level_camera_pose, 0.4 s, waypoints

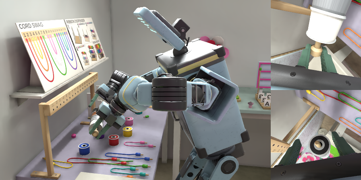R -188 450 1177, -47 57 -68, 72 68 8, 74. L -167 461 947, -66 74 -10, 74 67 10, 24. Base. Camera 685, -1 29 96, 100 2 0
R453612544453557432572568508074 L458615487434574490574567510024 B500500500

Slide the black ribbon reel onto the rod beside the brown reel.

R453612549454557432573568508074 L458615487434574490574567510000
